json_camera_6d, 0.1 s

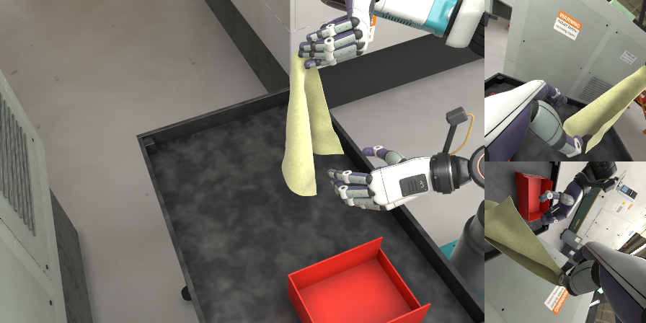R 107 -174 749, -90 41 12, 32 83 -46, 0, tips 17 48 120, 21 62 122, 4 49 124, -13 50 120, -28 52 107. L 191 6 804, -51 -23 83, 79 -50 34, 69, tips 15 -5 122, 21 -90 122, 4 -89 123, -12 -90 119, -28 -92 103. Camera 1698, -8 -66 -74
{"right": {"position": [0.107, -0.174, 0.749], "rotation": [0.291, 0.374, 0.881, 0.318, 0.830, -0.458], "gripper": 0.000, "thumb": [0.017, 0.048, 0.120], "index": [0.021, 0.062, 0.122], "middle": [0.004, 0.049, 0.124], "ring": [-0.013, 0.050, 0.120], "little": [-0.028, 0.052, 0.107]}, "left": {"position": [0.191, 0.006, 0.804], "rotation": [-0.339, -0.832, -0.438, 0.793, -0.504, 0.343], "gripper": 0.069, "thumb": [0.015, -0.005, 0.122], "index": [0.021, -0.090, 0.122], "middle": [0.004, -0.089, 0.123], "ring": [-0.012, -0.090, 0.119], "little": [-0.028, -0.092, 0.103]}}

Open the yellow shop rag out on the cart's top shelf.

{"right": {"position": [0.107, -0.174, 0.749], "rotation": [0.292, 0.374, 0.881, 0.319, 0.830, -0.458], "gripper": 0.000, "thumb": [0.018, 0.065, 0.112], "index": [0.021, 0.053, 0.120], "middle": [0.005, 0.041, 0.120], "ring": [-0.013, 0.051, 0.120], "little": [-0.028, 0.053, 0.107]}, "left": {"position": [0.195, -0.004, 0.815], "rotation": [-0.415, -0.824, -0.387, 0.741, -0.552, 0.381], "gripper": 0.052, "thumb": [0.015, -0.014, 0.122], "index": [0.021, -0.081, 0.123], "middle": [0.004, -0.078, 0.123], "ring": [-0.012, -0.079, 0.119], "little": [-0.028, -0.084, 0.106]}}
